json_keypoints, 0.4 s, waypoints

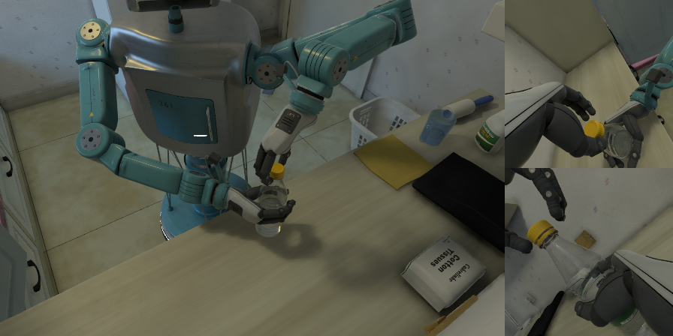R 417 349 941, -51 86 -2, 86 51 -1, 16, tips 14 26 122, 21 63 123, 4 52 123. L 435 312 1056, -1 0 -100, -91 41 1, 41, tips 15 -19 124, 24 -74 125, 7 -75 125. Camera 915 351 1577, -67 -12 -74, -21 98 4
{"right": {"points": [477.5, 245.7, 943.4, 401.0, 339.8, 941.0, 432.3, 358.3, 940.8], "thumb": [14.2, 26.2, 121.8], "index": [21.2, 62.9, 122.6], "middle": [4.4, 52.1, 122.9]}, "left": {"points": [436.3, 311.7, 1176.3, 407.8, 324.1, 1056.5, 463.0, 299.3, 1056.1], "thumb": [14.6, -19.0, 124.5], "index": [24.0, -74.4, 125.2], "middle": [6.7, -74.9, 125.1]}}

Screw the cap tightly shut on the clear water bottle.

{"right": {"points": [477.3, 245.4, 943.9, 407.3, 343.4, 941.1, 425.5, 354.1, 941.0], "thumb": [15.0, 53.8, 113.4], "index": [21.0, 55.0, 120.8], "middle": [4.8, 43.0, 118.8]}, "left": {"points": [435.4, 315.6, 1176.3, 411.5, 326.0, 1056.5, 457.6, 305.1, 1056.1], "thumb": [15.0, -24.1, 124.5], "index": [24.0, -69.2, 125.2], "middle": [6.7, -69.8, 125.1]}}
